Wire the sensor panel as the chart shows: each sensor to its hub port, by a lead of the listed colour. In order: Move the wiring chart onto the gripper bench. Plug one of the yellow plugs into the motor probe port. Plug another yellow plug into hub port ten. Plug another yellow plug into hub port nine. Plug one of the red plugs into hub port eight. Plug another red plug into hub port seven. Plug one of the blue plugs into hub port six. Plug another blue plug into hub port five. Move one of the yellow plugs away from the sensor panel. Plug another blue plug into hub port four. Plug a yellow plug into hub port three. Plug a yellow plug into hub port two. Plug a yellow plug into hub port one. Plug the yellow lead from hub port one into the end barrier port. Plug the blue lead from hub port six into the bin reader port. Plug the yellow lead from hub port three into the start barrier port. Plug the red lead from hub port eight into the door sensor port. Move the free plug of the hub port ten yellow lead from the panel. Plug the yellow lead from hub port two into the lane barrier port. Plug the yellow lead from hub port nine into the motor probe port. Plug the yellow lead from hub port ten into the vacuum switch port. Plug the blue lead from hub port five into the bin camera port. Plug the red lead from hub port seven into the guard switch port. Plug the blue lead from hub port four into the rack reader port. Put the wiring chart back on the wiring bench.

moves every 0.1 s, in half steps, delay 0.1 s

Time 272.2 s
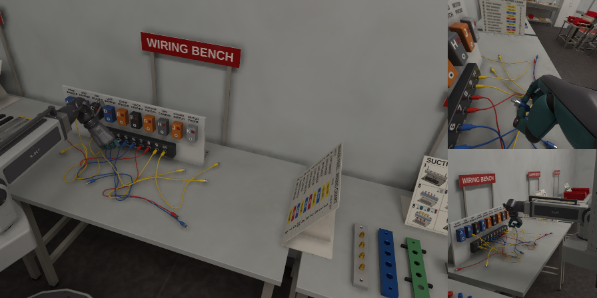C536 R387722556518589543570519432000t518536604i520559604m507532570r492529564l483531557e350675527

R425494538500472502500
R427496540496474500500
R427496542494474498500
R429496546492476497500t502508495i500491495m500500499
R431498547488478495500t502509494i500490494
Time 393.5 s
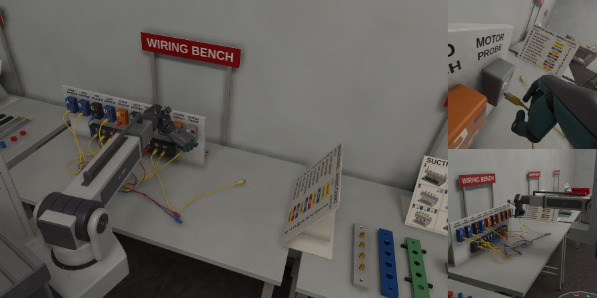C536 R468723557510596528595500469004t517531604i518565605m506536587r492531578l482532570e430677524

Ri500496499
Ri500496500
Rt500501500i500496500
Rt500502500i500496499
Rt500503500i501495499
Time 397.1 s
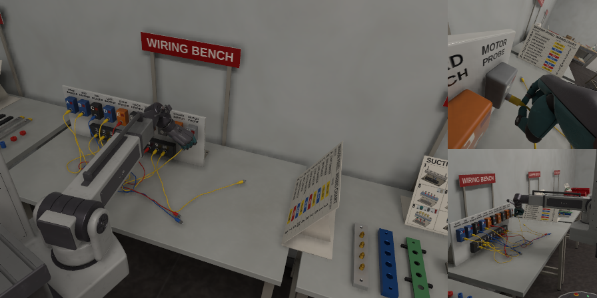C536 R469722559510595528595500468000t517539603i519556603m507533576r492529568l483531560e431676526

Rt500489501i498512502m500501503
Rt501495501i499504501m500501503r500501503l500501505
Rt501498500m500501503r500501501
Ri500499500m500501503l500501502
Rm499501503
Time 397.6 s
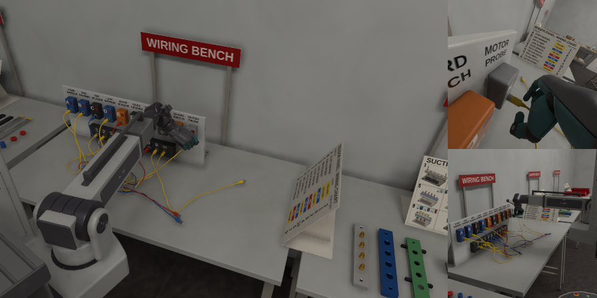C536 R469722559510596528595500469010t518527604i517569605m507535583r491531578l482532569e431676526

R502500498m499501503
R500500498m500501503
R500498496m500501502
R497492488
R494484476
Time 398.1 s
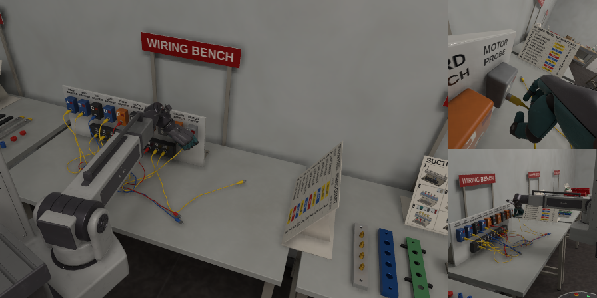C536 R468721558510596528595500469010t518527604i517569605m506536586r491532578l482532570e431676526

R493474464
R495466456500502500500
R510464453502510500500
R532468453506518500500
R573488458510530497500
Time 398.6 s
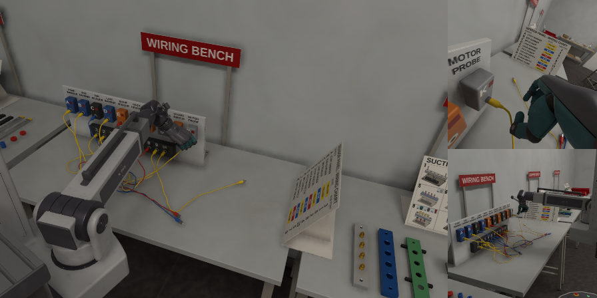C536 R468713548511595529593500464010t518527604i517569605m506536587r491532578l482532570e429670517

R608512466510542497500
R626538474510546495500
R627558480508544495500
R617574485506540494500
R608584490504536494500
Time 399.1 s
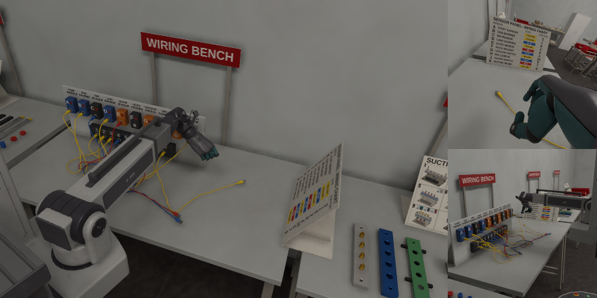C536 R497721540525592530574502433010t518527604i517569605m506536587r491532578l482532570e449675518

R597590488502530494500
R587590487502526494500
R571576490500520496500
R558560495500516498500
R540542499500510498500
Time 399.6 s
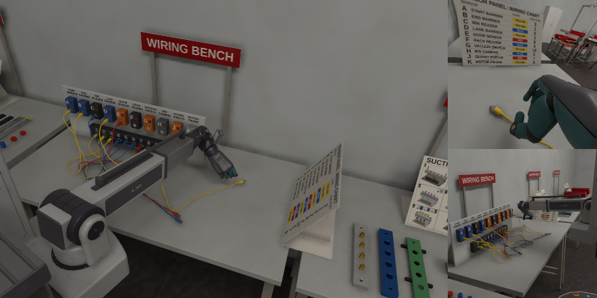C536 R521743537536590524556500417010t518527604i517569605m506536587r491532578l482532570e470695524

R526528500500506498500
R514512499
hold
hold
hold
hold
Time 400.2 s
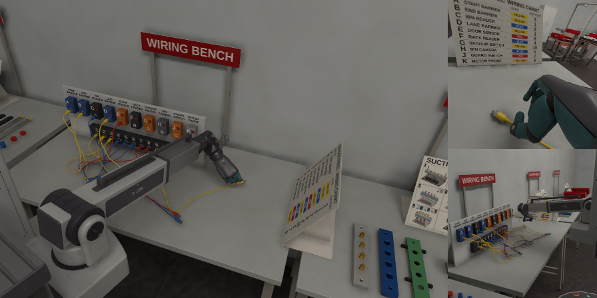C536 R525748537537590523553500415010t518527604i517569605m506536587r491532578l482532570e476701526

hold
R500500502
hold
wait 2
R506510506500504500500
R513520511500506500500
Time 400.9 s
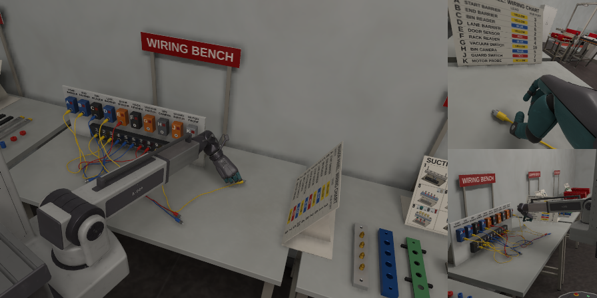C536 R525748537538590523552500415010t518527604i517569605m506536587r491532578l482532570e476701527

R520530521500510500500
R524536526500514500500
R526538526500514500500
R524538522500512500500
R517536513
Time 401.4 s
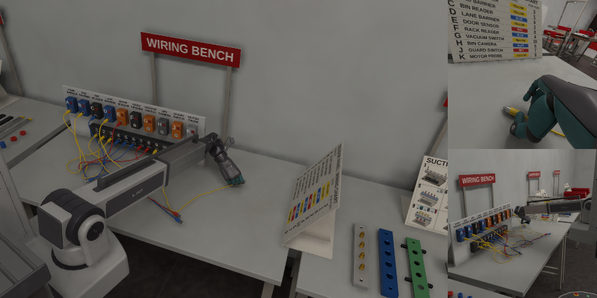C536 R531757543540590519543499410010t518527604i517569605m506536587r491532578l482532570e482708536

R509530507
R502522502502502500500
R502516502
hold
R500508502
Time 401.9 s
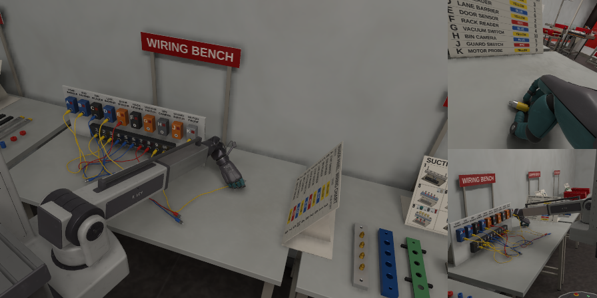C536 R532762544541589518540500408010t518527604i518568604m506536587r491532578l482532570e485714539

Rt500503500i500498501
Rt500505500i500496501
hold
Ri500496500
Rt499502500i500496500
Ri500496500
R502504500t499502500i500496500
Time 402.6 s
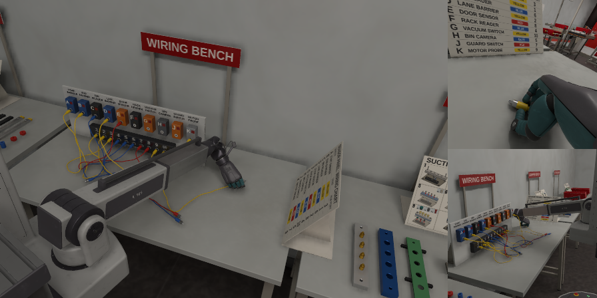C536 R532763544541590518540500409002t518532603i518562604m506536587r491532578l482532570e485714539

R502502500t499503501i501496500
R502496500t499502501i500500501
R500490500t499501499i500499499m500500499r500499499l501500500
R500482500t500503498i500497498m500498496r500499496l501499496
R500472500t500501498i500498498
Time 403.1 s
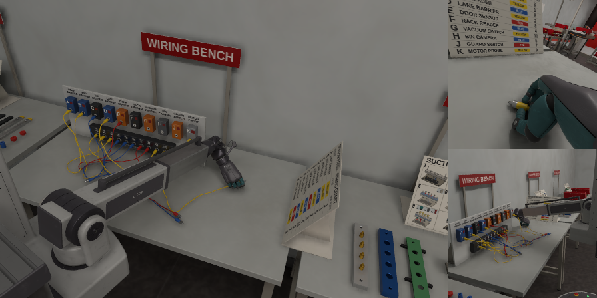C536 R532762545541590518540500409000t518534604i519560604m506536587r491532578l482532570e484713539

R502462500t501502499i501497499m500498496r500499496l501499496
R504450500m500499496r500499496l501500497
R504448500r500499496
R502452502m500499497r500499496
R500466502
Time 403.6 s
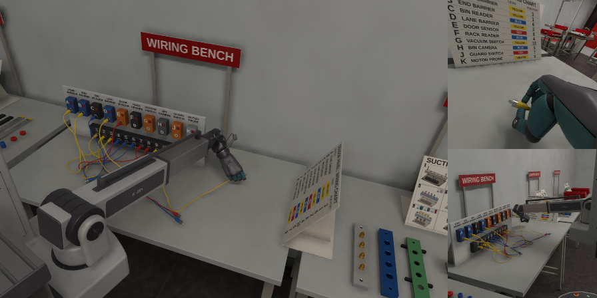C536 R532751545540590518541500409000t519535604i519559604m506534581r491530573l483531564e485704539

R500484502
R502496500
hold
hold
R492490497500498500500t499503499i500495498m500500498r500500497l501500499
R479476494500496500500t500503498m500500497r500499496l501500497
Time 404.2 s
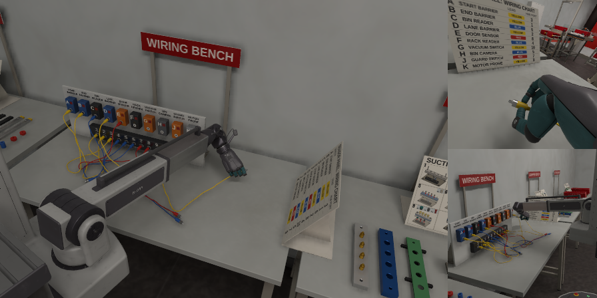C536 R532746545541590518540500409000t519535604i519559604m506533579r492530571l483531563e484700539

R465458489500492500500t500504498i501494497m500499496r500499496l501500496
R453444488500490500500m500499496r500499496l501500497
R443432484500488500500t500504498m500499496r500500496l501500498
R436428483498488500500t500505497m500500496r500500496l501500498
R429430486498488500500t500506497i501493496
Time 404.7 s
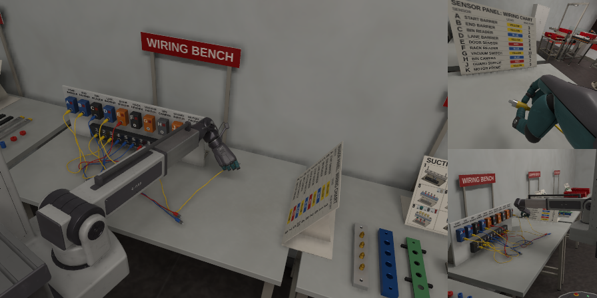C536 R521734542539589521547500412000t518535604i519559604m506532574r492529567l483531559e473689533

R421434490500486502500t500507496i501492495m500500498r500500497
R415438493500486502500t501508495i502491494
R413442495500486500500t501509495i502490494
R412452499498484500500t501510494m500500499
R410462503498484502500i501490494
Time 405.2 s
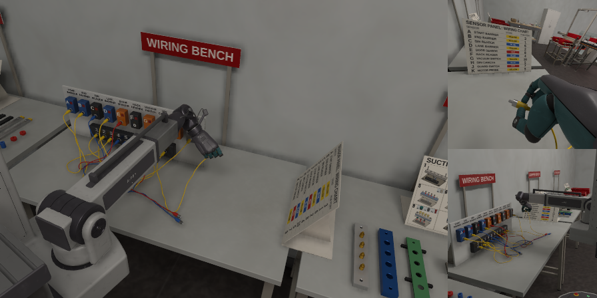C536 R499716539536590526558500419000t519535604i520558604m507532571r492528565l483531557e453674524

R406466505498484502500
R404470507498482502500
R402476510500480502500
R401484512500480502500
R399488514498478502500
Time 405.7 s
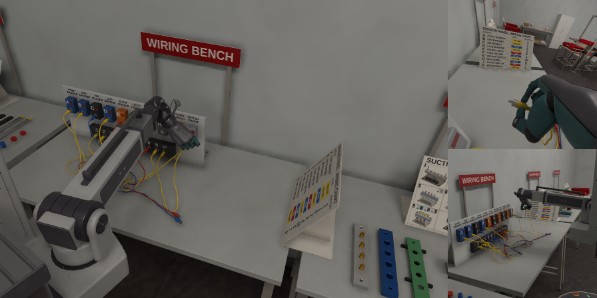C536 R473707540531590530571499429000t519536604i521558604m507532570r492528564l483531557e430667518

R403492516498478504500
R403500522498478504500
R404510526498478502500
R404518532498478502500
R407526537500478502500
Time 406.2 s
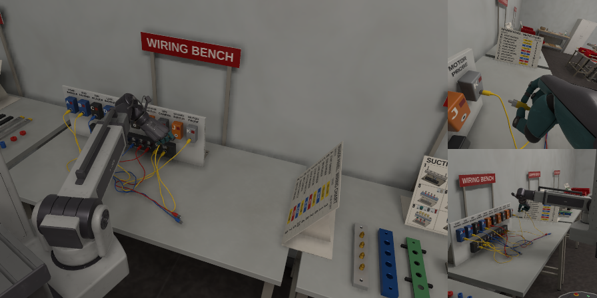C536 R446706545524591534583499445000t519536604i521558604m507532570r492528564l483531557e408665516

R413532547500478502500
R420536556500480502500
R426538558500482502500t502510493i500490495
R436540555500482502500
R460534553500486502500
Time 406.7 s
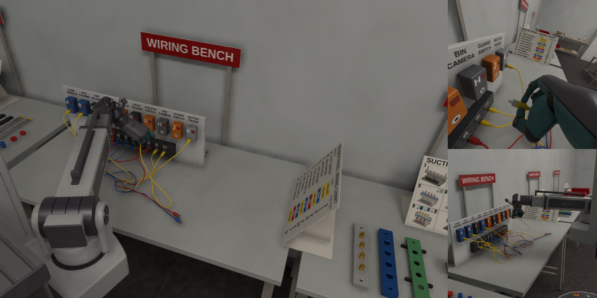C536 R422714557517591538592499461000t519536604i521558604m507532570r492528564l483531557e390672521

R482526552500492502500
R499516542
R506508530t500508494i502492495
R507502515t500505496i501495497
Rt499504497i500495498
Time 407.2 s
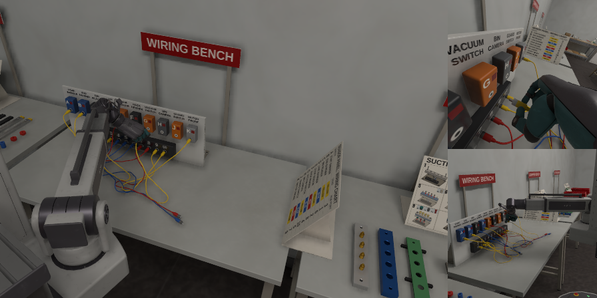C536 R416720569514591538594499467000t520536604i519559604m507532570r492528564l483531557e386677531

hold
hold
Ri501494497
hold
R503500510
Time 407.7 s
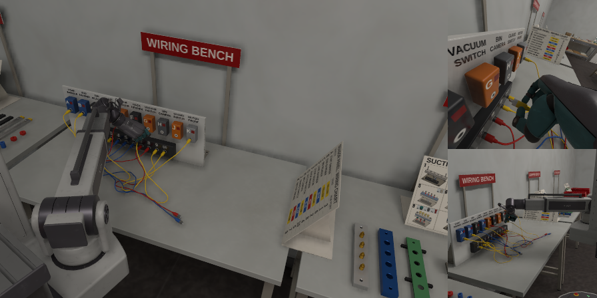C536 R416720570514591539595500467000t519536604i518560605m507532570r492528564l483531557e386677531

R506502524
R508504531
R509502533
R508500525
R507500515
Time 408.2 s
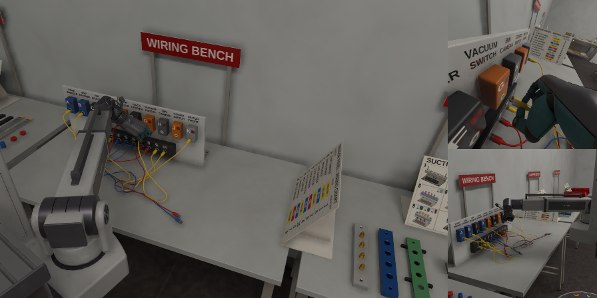C536 R417721576514591538595500467000t519536604i519560605m507532570r492528564l483531557e386677537

R507500508
R506500506
R506498506
hold
R504498502
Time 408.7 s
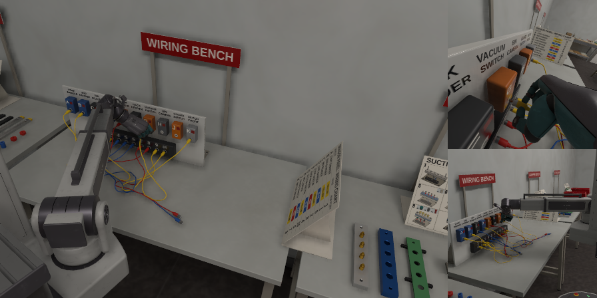C536 R418721578514591538595500467000t519536604i519560605m507532570r492528564l483531557e387677540

hold
hold
R504500504
Rt500506497i502491494m500500501
R503498508t500507496i502490493
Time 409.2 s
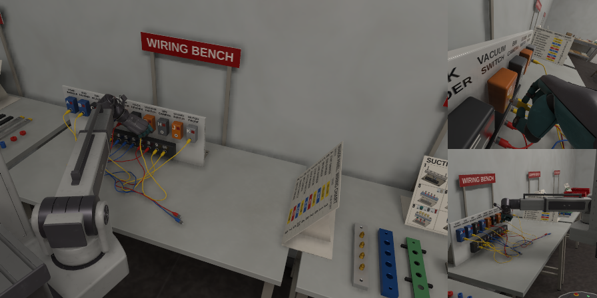C536 R418721578514591539595500467000t519536604i519560605m507532570r492528564l483531557e387677540

R503498510t501509495i503488492
R505500514t502511494i503487492
R505500516t502513492i503486491m500500499
R505500518t502515491i503485490
R505500518t503516490i504484489
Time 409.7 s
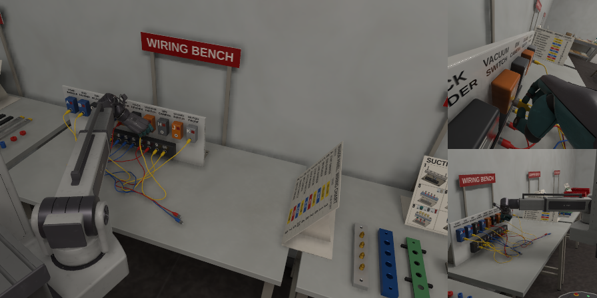C536 R418720580514591539594500467000t518536604i519558603m507532571r492528564l483531557e387677542

hold
hold
hold
hold
R502502504
R500502500
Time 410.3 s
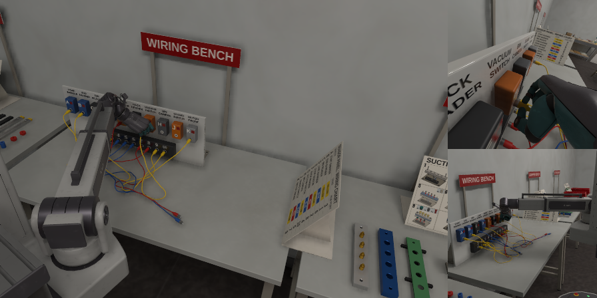C536 R419720581514591539594500467000t517537604i519558603m507532570r492528564l483531557e388677543

R500502498
R500502498t502513493i503488493
R500502500t500505498i501496498r500500499
Rt499500500i500501500r500500499l499500500
Rt499499500r499500500l499500500
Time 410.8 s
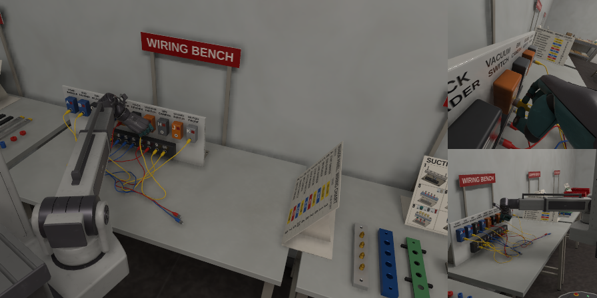C536 R418720581514591539595500467000t519536604i519559604m507532570r492528564l483531557e387677542

Rt500498500r499500500l501500500
Ri500500499r500500501l501500500
Rt500496500i500501500r501500500
Rt500494500i499506501m500500504r500500503l500500502
Rt499493501i498508502m500501507r499501506l500500508
Ri498508502m500500509l500500506
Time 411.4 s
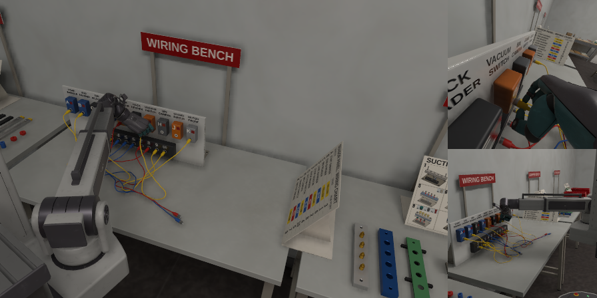C536 R418721581514591539595500467001t518532604i519563604m507532570r492528565l483531557e387677542

Rt499498500i499503501m500503510l500501509
Rm500502506r500501503l500501505
Rt500500499i500498500m500503506r500501503l500501505
Rm500501503r500501503l500501504
R502498498m500501503r500501503
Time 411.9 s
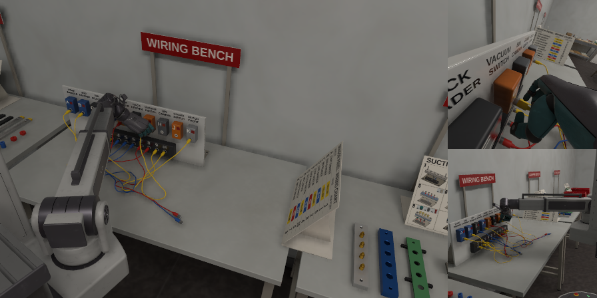C536 R418721581514591539595500467010t517527604i517569606m507535583r492530575l482531567e387677542

Rm500501503r500501503
R502496496l500501502
R497490486
R492484475l500500502
R489474461
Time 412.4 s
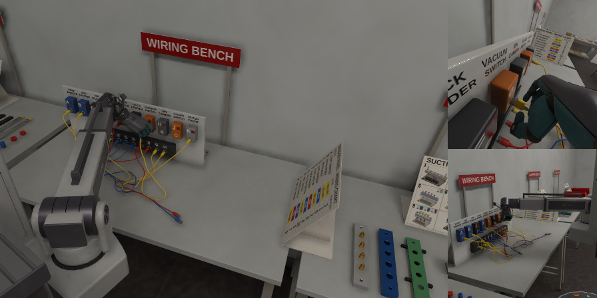C536 R417719578514591539595500467010t518527604i517568606m507536587r492532578l482533570e387676541

R484466449498498502500
R473464434494494506500
R460468421491490513500
R441476410484482521500
R424488406476470528500
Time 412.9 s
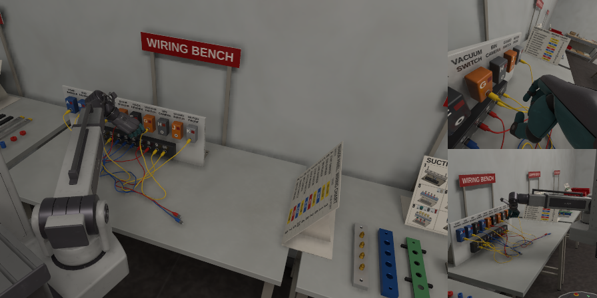C536 R409711561506593535596504473010t518527604i517568606m507536587r492532579l482532571e384668525

R419512408472458532500
R419540416471450534500
R431570437471442536500
R445592460473440534500
R461590485478446530500
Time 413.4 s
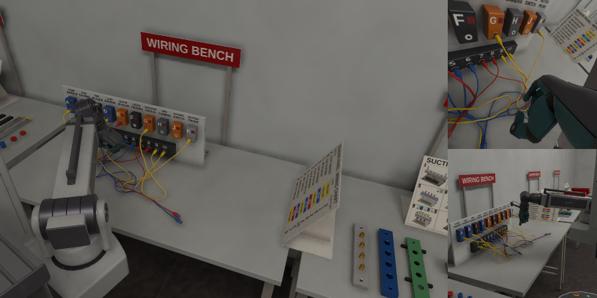C536 R387721539469595505595530511010t518527604i517568606m507536587r492532579l482532571e382666506

R474574500484456523500
R485552507487468517500
R493532509493478511500
R499516508
R500506504500496502500
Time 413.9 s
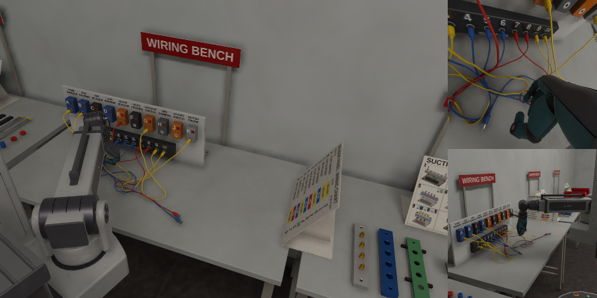C536 R380736538457589482581546535010t518527604i517568606m507536587r492532579l482532571e385678509

hold
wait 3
R504498500
R506498500
hold
hold
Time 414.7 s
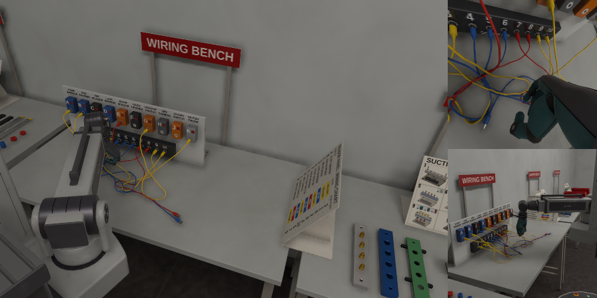C536 R381736538457588482581547535010t518527604i517568606m507536587r492532579l482532571e386679509

hold
B499496500
B494487500
B487474500
B482463500
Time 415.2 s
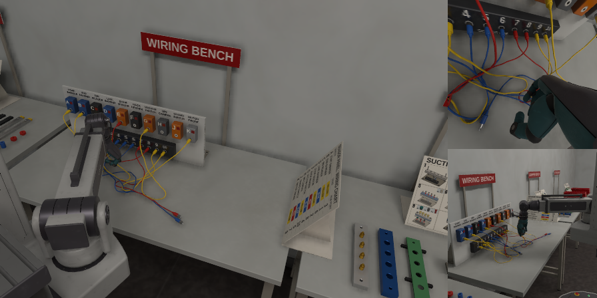C536 R383736535457588482581547535010t518527604i517568606m507536587r492532579l482532571e387679507

B480457500
B480456500
B482461500
B486471500
B492483500
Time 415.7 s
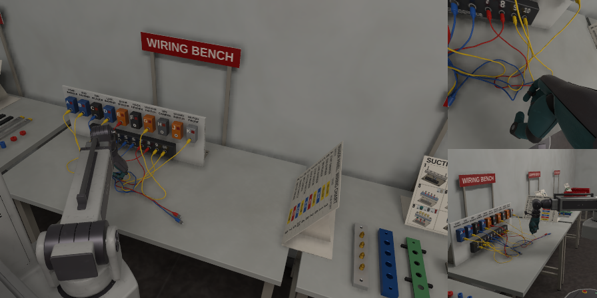C536 R395736514457588482581547535010t518527604i517568606m507536587r492532579l482532571e399679487

hold
hold
hold
hold
hold
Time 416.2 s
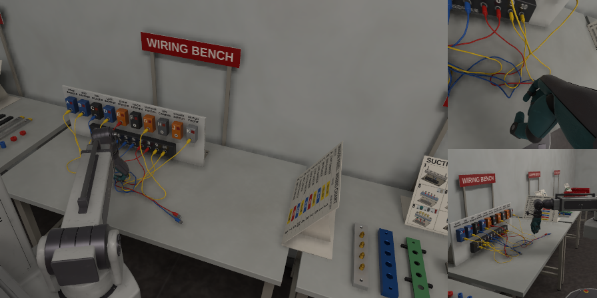C536 R396736512457588482581547535010t518527604i517568606m507536587r492532579l482532571e401679483

hold
R502500502
hold
hold
R502500502500498500500
R496502504502490500500
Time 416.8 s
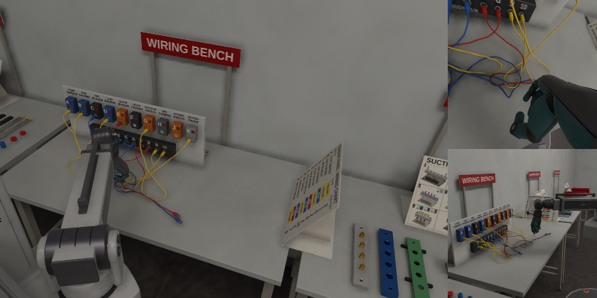C536 R396736512457588482581547535010t518527604i517568606m507536587r492532579l482532571e401679483

R489504511506480498500
R479506518510466497500
R472508524514450497500
R462508533518436495500
R455506542522428494500
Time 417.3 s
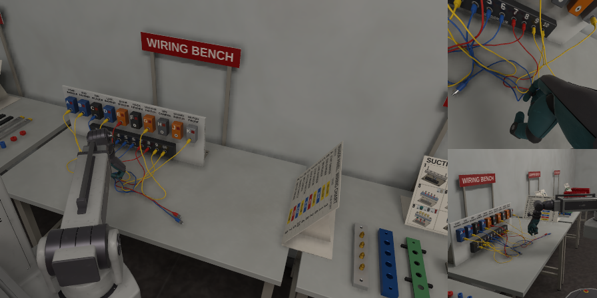C536 R390738516466591477567541562010t518527604i517568606m507536587r492532579l482532571e397680483

R450506548526424494500
R446508550530424494500
R444512555532428496500
R446514556532432498500
R452514556530444500500
